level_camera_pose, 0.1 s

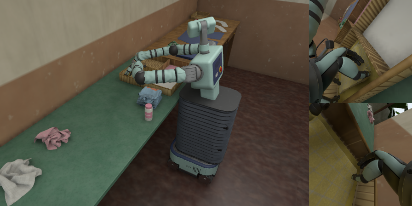R -208 982 1701, -31 94 16, -63 -8 -77, 29, tips 13 19 105, 17 61 105, 3 60 105. L -81 983 1634, -8 100 5, -39 2 -92, 29, tips 13 -18 105, 18 -59 105, 4 -61 105. Base. Camera 1016, 1 60 80, 100 -2 0
R448746675469594516437492423029t500500500i500500500m500500500 L480746658492600505461502408029t500500500i500500500m500500500 B500500500

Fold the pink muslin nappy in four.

R448745674469594517437493423029 L479745658492600505461501408029i500499500m500501500
